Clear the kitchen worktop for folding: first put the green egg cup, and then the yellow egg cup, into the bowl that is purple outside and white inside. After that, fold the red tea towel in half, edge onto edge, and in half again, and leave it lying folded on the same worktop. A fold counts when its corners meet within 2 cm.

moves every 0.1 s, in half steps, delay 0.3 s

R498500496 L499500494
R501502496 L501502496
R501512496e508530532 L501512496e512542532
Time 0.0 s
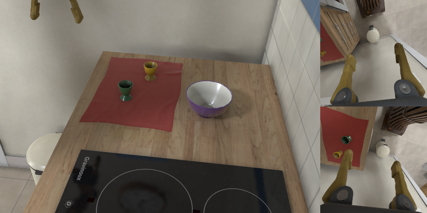C539 R436593452499600500401499511100e388492410 L360570482499600500401499512100e302499430

R501530496e508548532 L498530496e512558532
R499546497e509564533 L498546496e512574532
R499558497e512570537 L498558496e512580532
R499560497e512570537 L499560494e511580534
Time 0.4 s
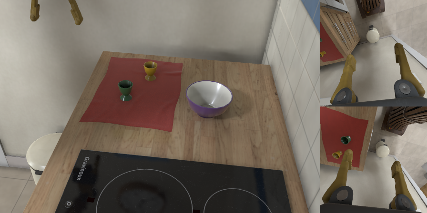C539 R436595451500600500401500511100e388492410 L360571482499600500401499512100e303499430

R501556496e510568536 L499556494e512578532
R501550496e508566532 L501550496e512576532
R501550496e508566532 L499550497e512576532
R501548496e508566532 L499550497e512576532
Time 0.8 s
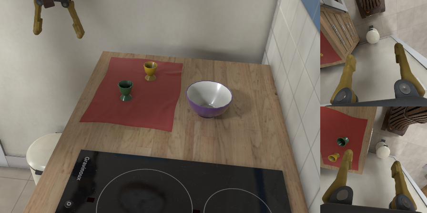C539 R436605451499600500401500511100e388501410 L360581482499600500401499512100e303508430

R499548497e508566532 L498550496e511576531
R499548497e506566531 L499548494e512576529
R499548497e506568531 L499548494e512576529
R501542496e503566528 L499542494e512576529
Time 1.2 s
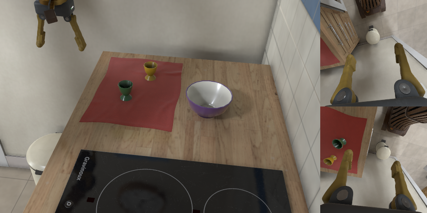C539 R436614451500600500401500511100e389510411 L360590482499600500401499512100e303517430

R501530496e501558524 L499530497e510568528
hold
R499502497
hold
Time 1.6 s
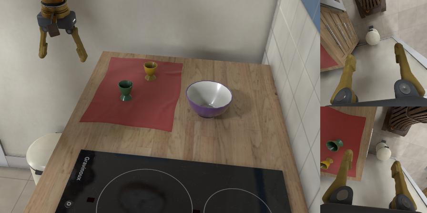C539 R436623451499600500401499511100e388521410 L360599482499600500401499512100e303528430

hold
hold
hold
hold
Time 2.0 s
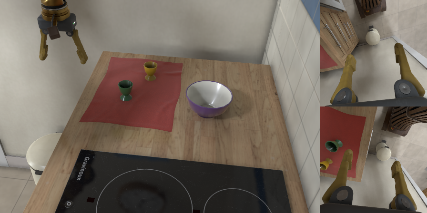C539 R436623451500600500401500511100e388522410 L360599482499600500401499512100e303529430

hold
hold
hold
hold
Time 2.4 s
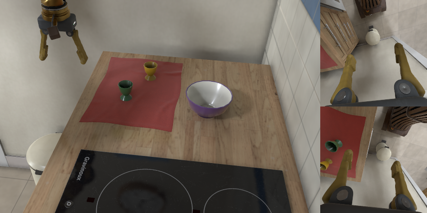C539 R436623451500600500401500511100e388522410 L360600482499600500401499512100e303529430

R520504499503508499475
R542510502504518498500
R574518508504534498500
R599524513507544497500
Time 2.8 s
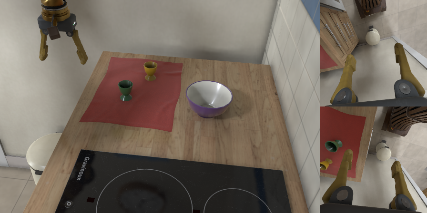C539 R436623451500600500401500512099e388522410 L360600482499600500401499512100e303529430

R617530516508552496500
R625532514509556494500e584558580
R626532512509556494500e579564579
R621530513509554494500
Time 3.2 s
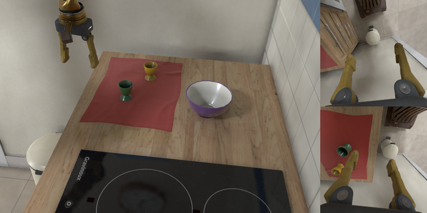C539 R449627454501600503405500531075e395524415 L360600482500600500401500512100e303529430

R600524512506544494500
R577518508506534494500
R544510503505520496500
R520502499502510497500
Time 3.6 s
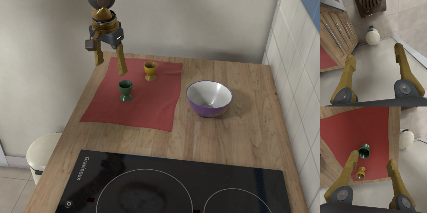C539 R470632457504600506420500560075e409531424 L360600482500600500401500512100e303529430

hold
R502498497
hold
hold
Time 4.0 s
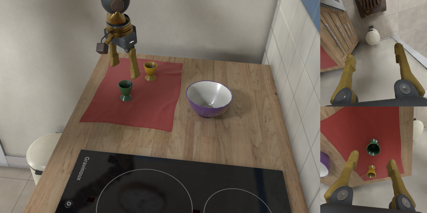C539 R478634458507599507428500569075e416535427 L360600482499600500401499512100e303529430

hold
hold
R499496494
hold
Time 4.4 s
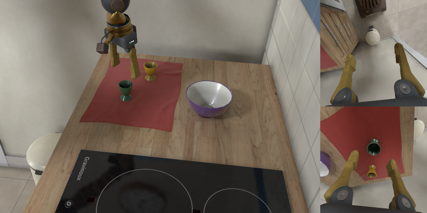C539 R478634458507599507428500569075e416535427 L360600482499600500401499512100e303529430

R499496494
R499498494
hold
hold
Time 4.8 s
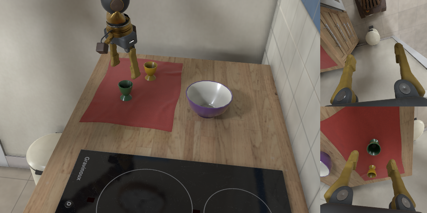C539 R478634458507599507428500569075e416535427 L360600482499600500401499512100e303529430

R501516496500500500495
R502536494
R503556492
R502566494
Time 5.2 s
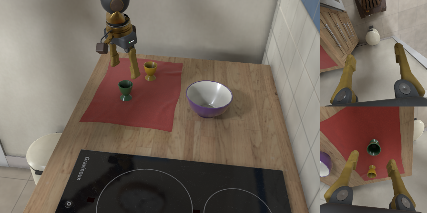C539 R478634458507599507428500569075e416535427 L360600482499600500401499512100e303529430

R502564494
R501554496
R501534496
R499514497503500499500
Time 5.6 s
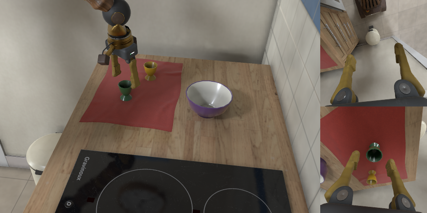C539 R478645457507600507428500569070e421539429 L360600482499600500401499512100e303529430

hold
R499498494502500501460
R501498496500500500500
R501498496
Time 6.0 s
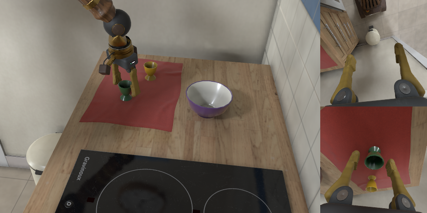C539 R478650457507599508428500569070e424541430 L360600482499600500401499512100e303529430

hold
hold
hold
hold
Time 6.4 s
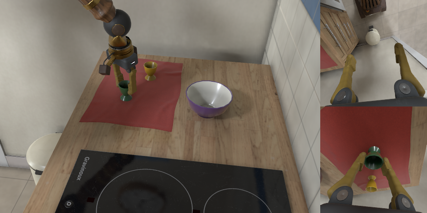C539 R478650457507599508428500569036e424540430 L360600482499600500401499512100e303529430

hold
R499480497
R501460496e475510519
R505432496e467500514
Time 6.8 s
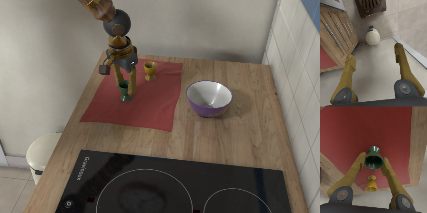C539 R478650457507599508428500569036e424540430 L360600482499600500401499512100e303529430

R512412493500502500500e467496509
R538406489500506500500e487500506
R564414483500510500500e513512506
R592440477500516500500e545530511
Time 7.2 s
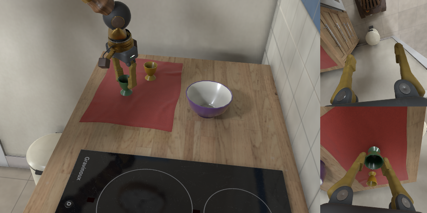C539 R479641457507599508428500569038e419537428 L360600482499600500401499512100e303529430

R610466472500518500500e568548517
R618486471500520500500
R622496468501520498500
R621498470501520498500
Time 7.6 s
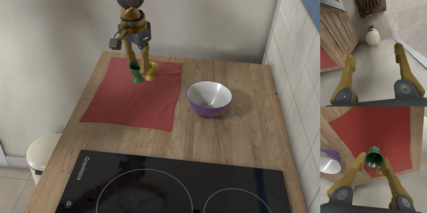C539 R490629455507599507433499574038e421536426 L360600482499600500401499512100e303529430

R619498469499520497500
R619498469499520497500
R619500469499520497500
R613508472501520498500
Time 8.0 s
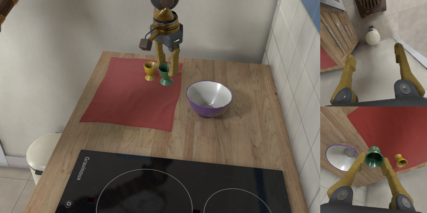C539 R511628450507600506442499581037e437544425 L360600482500600500401500512100e303529430

R599518475501518498500
R569528479501514498500
R540532486
R514524493
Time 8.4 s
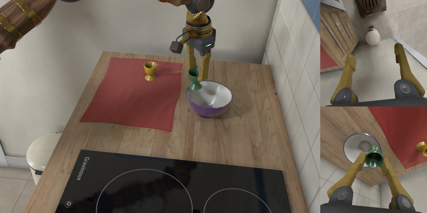C539 R532629446508600504452500588037e453557420 L360600482500600500401500512100e303529430

hold
hold
hold
hold
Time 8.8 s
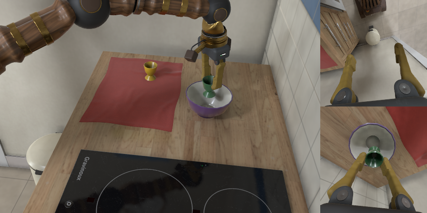C539 R540634445509600504456500590037e463569416 L360600482499600500401499512100e303529430

hold
hold
R492498497
hold
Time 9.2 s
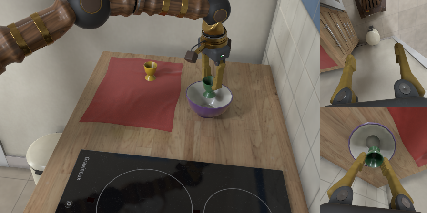C539 R540634445509600504456500590037e463570416 L360600482499600500401499512100e303529430

hold
hold
hold
R494512491
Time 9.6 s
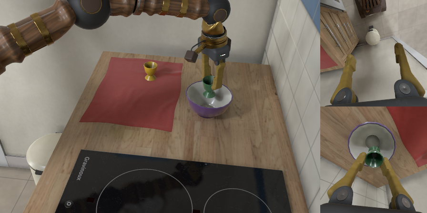C539 R540634445509600504456500590037e463570416 L360600482499600500401499512100e303529430

R495526489
R497542486501498498500
R497552486
R497550486
R496542488
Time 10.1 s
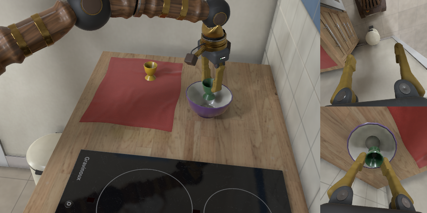C539 R540638444509599504456500590037e463571416 L360600482499600500401499512100e303529430

R497534491
R496526492502500501514
R494514494
R493510493500500500500
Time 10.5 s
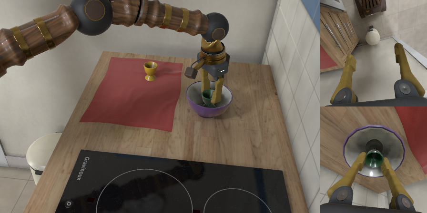C539 R541646443509599504455500590037e464574416 L360600482499600500401499512100e303529430

hold
hold
hold
hold
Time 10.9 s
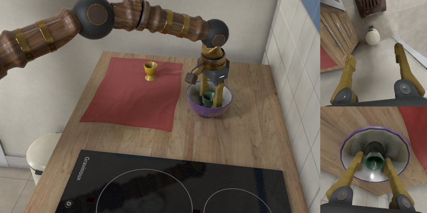C539 R541649443509599505455500589051e464576416 L360600482499600500401499512100e303529430

hold
hold
R494478494e499522512
R493456496e495510511
R489424498e491492511
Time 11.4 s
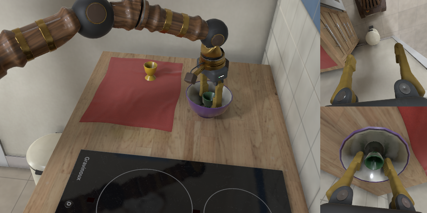C539 R541649443509599505455500589051e464575417 L360600482499600500401499512100e303529430

R479404506500498500524e485478512
R458406527499492502500e472472527
R435426550498484503500
R415460570497480505500
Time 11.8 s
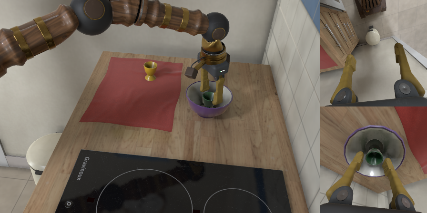C539 R540641443509599505455500589051e462570417 L360600482499600500401499512100e303529430

R405488581497478505500
R400506585497476505500
R401512588497476505500
R401512588497476505500
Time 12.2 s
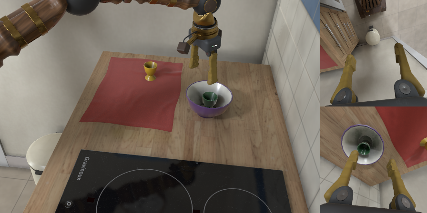C539 R532630451508600505449500586075e456563421 L360600482499600500401499512100e303529430

R400512585496476507500
R401514583496476507500
R406512579497478505500
R422510566498482503500
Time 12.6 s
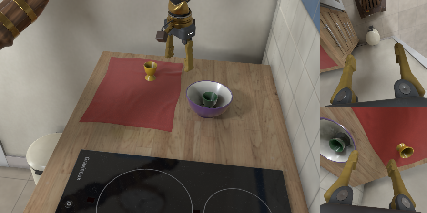C539 R515631467505600503437500578075e445559430 L360600482499600500401499512100e303529430

R439506548498486503500e481552540
R463504526
hold
hold
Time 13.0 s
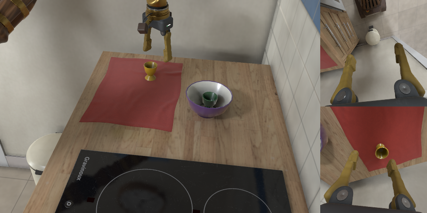C539 R500634481502600501427501569075e436559437 L360600482499600500401499512100e303529430

hold
hold
hold
hold
R499496494
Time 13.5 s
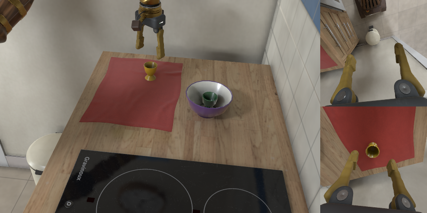C539 R495634485500600500425500566075e434561439 L360600482499600500401499512100e303529430

hold
hold
R497500493
hold
hold
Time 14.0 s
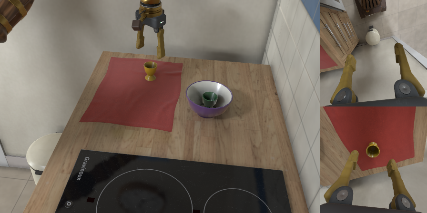C539 R496634485500600500425500566075e434561439 L360600482499600500401499512100e303529430

R498516492502500501495
R499534490
R501554488
R499564490
R497562493
R496552495
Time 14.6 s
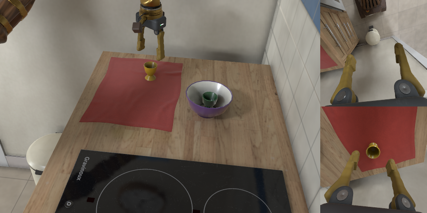C539 R496637485500600500425500566070e434562439 L360600482499600500401499512100e303529430

R497532493
R497514493
hold
R496500495500500500460
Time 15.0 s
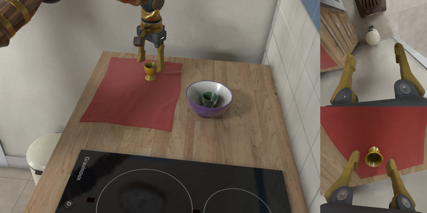C539 R496647484500600500425500566070e436566441 L360600482499600500401499512100e303529430

hold
hold
hold
R497496493
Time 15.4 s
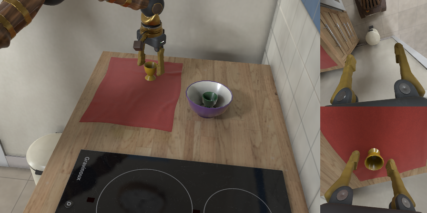C539 R496650484500600500425500566070e436567441 L360600482499600500401499512100e303529430

hold
hold
R497498493501500498494
hold
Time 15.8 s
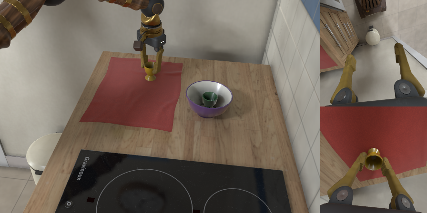C539 R496650484500600500425500566035e436567441 L360600482499600500401499512100e303529430

hold
hold
hold
hold
R498478496
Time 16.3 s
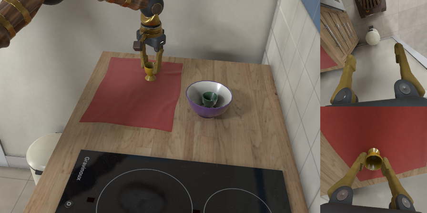C539 R496650484500600500425500566035e436567441 L360600482499600500401499512100e303529430

R498454496
R501422488
R506400477
R520402456506508494500
R537420433512516486500e491460482
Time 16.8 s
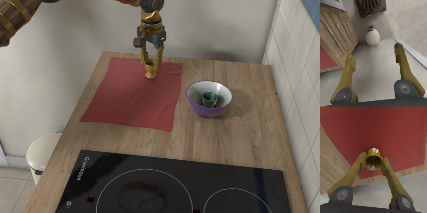C539 R496645484500600501425500566035e436566441 L360600482499600500401499512100e303529430

R553450410517522478500
R561474394518524473500
R566488383519526472500
R569494378519526472500
